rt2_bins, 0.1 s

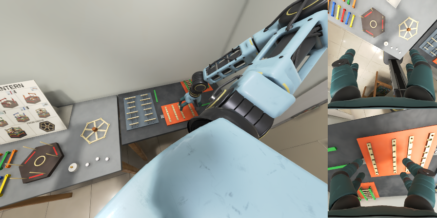R 255 -441 877, 9 -8 -99, 63 78 -1, 83, tips 19 -49 131, 19 51 131, -19 51 131, -19 -50 131. L 533 249 1180, 0 0 -100, 0 -100 0, 112, tips 19 66 131, 19 -66 131, -19 -66 131, -19 66 131. Base. Head -47 57. Camera 101 -52 1429, 38 -40 -84, -73 -69 0

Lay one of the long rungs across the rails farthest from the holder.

0 135 139 128 126 126 105 115 128 131 128 128 125 128 128 125 128 128 131 128 128 128 128 128 128 128 0 128 128 128 128 128 128 128 128 128 128 128 128 128 128 128 128 128
